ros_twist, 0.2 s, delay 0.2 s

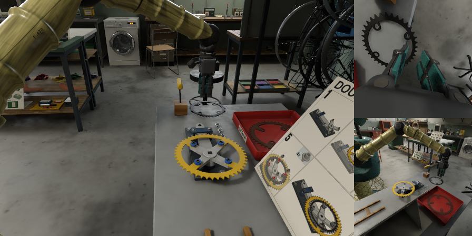R 925 -324 932, -1 0 -100, 79 61 -1, 32. Base. Camera 75 -714 1312, 74 47 -48, 53 -85 0

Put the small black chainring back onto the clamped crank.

twist: {linear: {x: 0.001, y: -0.001, z: -0.002}, angular: {x: 0.00, y: 0.00, z: 0.00}}
gripper: {position: 0.032}
cmd_vel: {linear: {x: 0.000, y: 0.000}, angular: {z: 0.00}}
